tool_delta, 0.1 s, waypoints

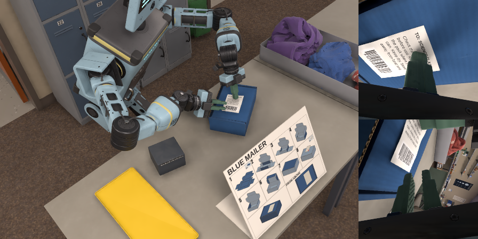R 90 1063 1102, 89 40 22, 26 -84 47, 13. L 154 1095 1191, 13 95 -28, 80 7 59, 0. Base. Camera 1188, -7 72 70, 100 9 0

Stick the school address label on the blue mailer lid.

R473495485508504500505 L501500504499500500500 B500500500
